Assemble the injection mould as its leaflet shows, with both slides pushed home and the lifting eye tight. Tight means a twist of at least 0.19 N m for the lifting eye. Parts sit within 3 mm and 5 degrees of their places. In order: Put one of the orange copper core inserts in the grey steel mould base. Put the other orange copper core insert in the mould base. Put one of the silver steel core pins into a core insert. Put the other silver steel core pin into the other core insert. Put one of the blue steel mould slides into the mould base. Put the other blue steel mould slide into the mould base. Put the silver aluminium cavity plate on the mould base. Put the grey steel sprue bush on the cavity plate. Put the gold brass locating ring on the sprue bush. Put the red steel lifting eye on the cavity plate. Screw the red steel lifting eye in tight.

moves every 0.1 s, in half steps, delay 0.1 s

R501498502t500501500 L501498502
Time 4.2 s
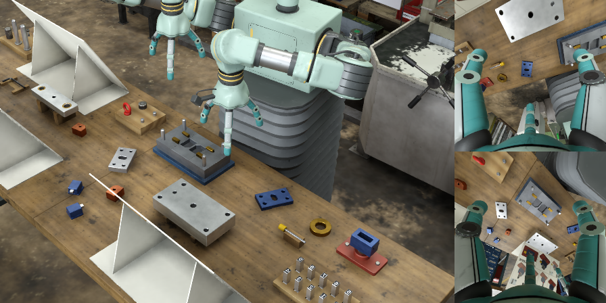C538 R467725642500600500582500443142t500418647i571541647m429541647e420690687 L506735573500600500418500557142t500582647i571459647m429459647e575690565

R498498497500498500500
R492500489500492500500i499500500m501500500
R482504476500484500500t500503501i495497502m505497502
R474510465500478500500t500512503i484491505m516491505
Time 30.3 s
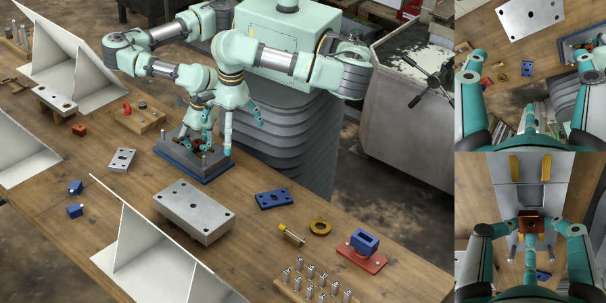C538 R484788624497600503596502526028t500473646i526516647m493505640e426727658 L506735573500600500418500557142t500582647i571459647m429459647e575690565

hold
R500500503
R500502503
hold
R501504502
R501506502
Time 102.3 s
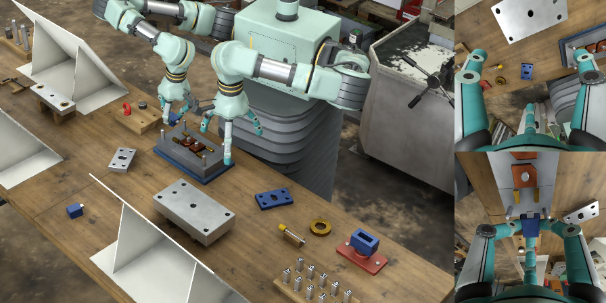C538 R463778645487598511403489477025t500478645i520512646m486509645e419703682 L506743574500600500418500557142t500582647i571459647m429459647e575697565

R505534504
R502518503
hold
hold
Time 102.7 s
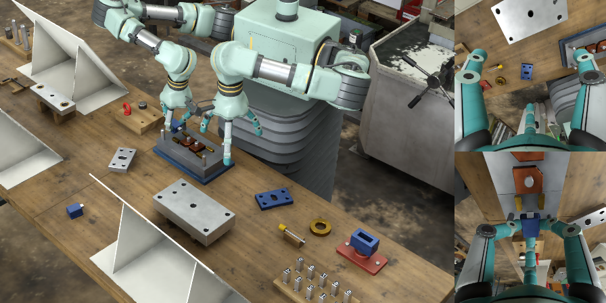C538 R463782645487598511403490477025t500478645i520512646m486509645e419706681 L506743573500600500418500557142t500582647i571459647m429459647e575697565

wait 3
R502496499
R499496498
hold
Rt500509496i488489493m506497497
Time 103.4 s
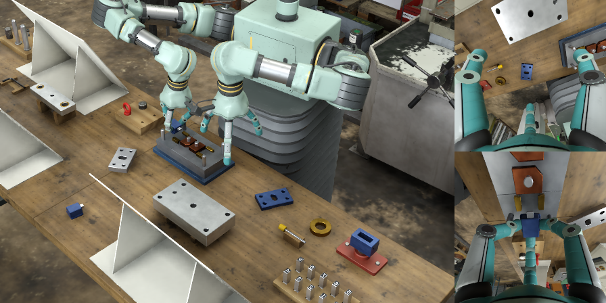C538 R463782645487599511403490477025t500478645i520512646m486509645e419706681 L506743573500600500418500557142t500582647i571459647m429459647e575697565

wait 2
R501498502
R501500502
R500502503501500502500
R501504504
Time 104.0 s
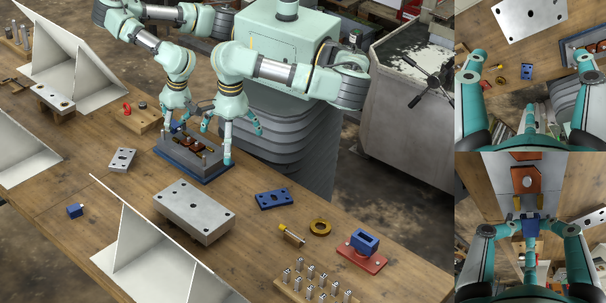C538 R463783645487599511403490477025t500478645i520511646m486509645e419707681 L506743573500600500418500557142t500582647i571459647m429459647e575697565

R501506504
R502508503500500503500
R501510502
R501510502
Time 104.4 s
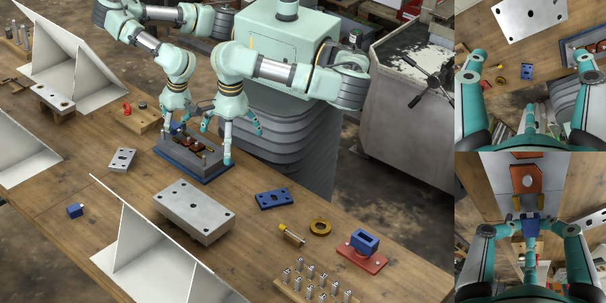C538 R463784645486598512403489477025t500478645i520511646m486509645e419707680 L506743574500600500418500557142t500582647i571459647m429459647e575697565

R501508502
R501506502
R500504500
R502502499
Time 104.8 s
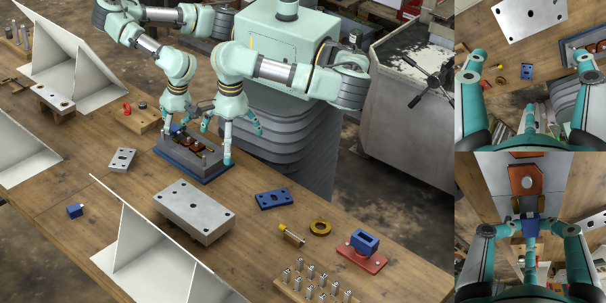C538 R462786645485598512403488477025t500478645i520511646m486509645e418709680 L506743573500600500418500557142t500582647i571459647m429459647e575697565

hold
R503498500
hold
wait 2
R504496502
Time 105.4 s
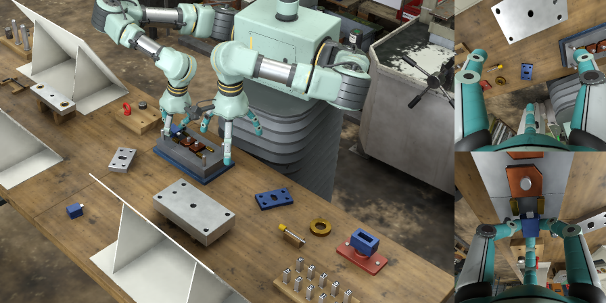C538 R462787645485598512403488477025t500478645i520511646m486509645e418709679 L506743574500600500418500557142t500582647i571459647m429459647e575697565

R505498504499500498500
R505498504498500497500
R505498504496500495500
R506498501495500494500
R506500501494500492500
